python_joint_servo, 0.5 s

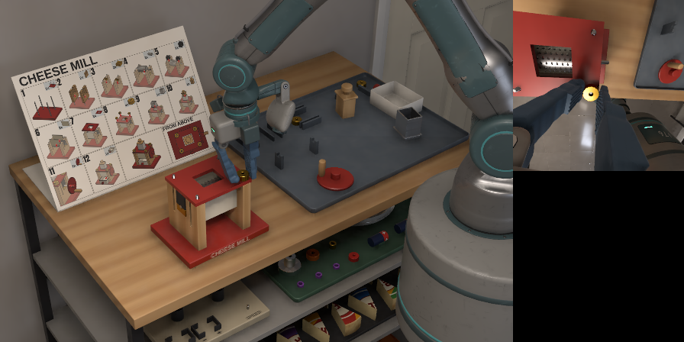R joints -42 29 113 -5 43 -124, 392 308 155, -2 -10 -99, -16 -98 10, 24. Torso joints 269. Base. Camera -759 1073 1165, 67 -45 -59, -56 -83 1
arm.servo_j([-0.739, 0.499, 1.975, -0.094, 0.748, -2.170])
arm.gripper.move(0.024)
torso.move(0.269)
base.move(0.000, 0.000, 0.000)

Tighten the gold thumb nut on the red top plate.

arm.servo_j([-0.732, 0.501, 1.971, -0.056, 0.765, -1.911])
arm.gripper.move(0.000)
